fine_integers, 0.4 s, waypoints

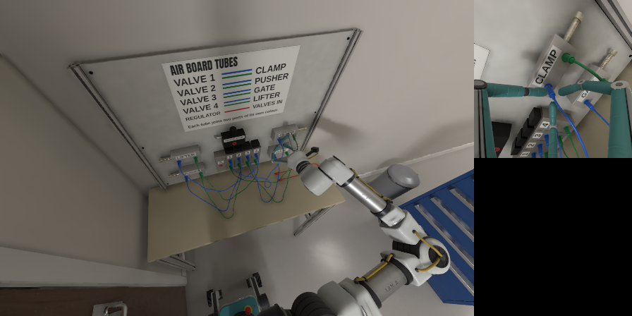R 695 -379 244, 95 -1 -31, -31 0 -95, 23, tips 0 -17 168, 15 9 168, -15 9 167. Base. Head -16 53. Camera 219 -31 863, 57 -17 -80, -28 -96 0
69545,-37886,24377,-14295,14457,-10544,2254,0,-1740,16793,1534,892,16753,-1535,915,16733,0,0,0,-2873,9296

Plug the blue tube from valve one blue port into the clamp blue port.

69353,-37830,24377,-14328,14414,-10494,1617,0,-1140,16793,1127,588,16751,-1084,588,16732,0,-55,-4,-2876,9313
